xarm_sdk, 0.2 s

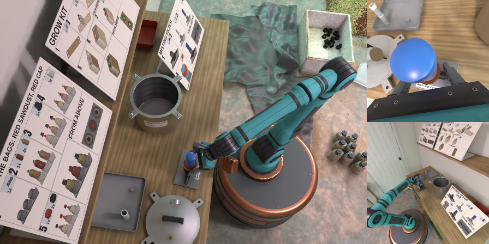R 341 385 81, 49 38 -78, 61 -79 -1, 74. Base. Camera 136 876 1546, 20 -40 -89, -87 -49 2
arm.set_servo_cartesian([340.7, 384.5, 81.3, -179.6, -38.7, 37.3])
arm.set_gripper_position(570)
base.move(0.0, 0.0, 0.0)

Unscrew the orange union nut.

arm.set_servo_cartesian([341.5, 384.7, 81.4, -179.6, -38.7, 18.3])
base.move(0.0, -0.1, 0.0)
